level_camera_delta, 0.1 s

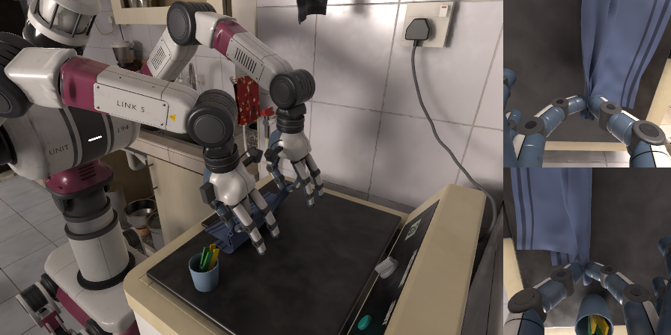R -43 384 506, 9 99 14, 80 2 -60, 0, tips 0 -13 146, 23 77 145, 0 5 148, -23 78 145. L 70 387 655, -3 100 3, -80 -4 60, 0, tips 0 10 144, 23 -77 145, 0 -8 146, -23 -78 145. Camera 459, -1 46 89, 100 3 0

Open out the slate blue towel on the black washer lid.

R516521488499500499500t500519491i500500499m500472483r500499500 L517517488498500498500t500470480i500499500m500542467r500500500
